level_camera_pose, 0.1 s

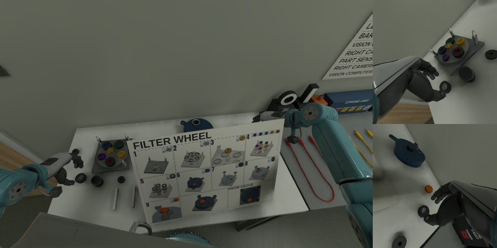R 306 564 395, 0 100 0, -59 0 81, 44, tips 15 17 124, 24 76 125, 6 76 125. L -387 569 225, 0 100 0, 3 0 -100, 43, tips 15 -18 124, 24 -76 125, 7 -76 125. Base. Head 10 52. Camera 619, 0 79 61, 100 0 0
R577641349500600500441500581044t500500500i500500500m500500500 L403642306500600500503500400043t500500500i500500500m500500500 B500500500 E500500

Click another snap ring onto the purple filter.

L403645306500600500503500400044i500499500m500501500
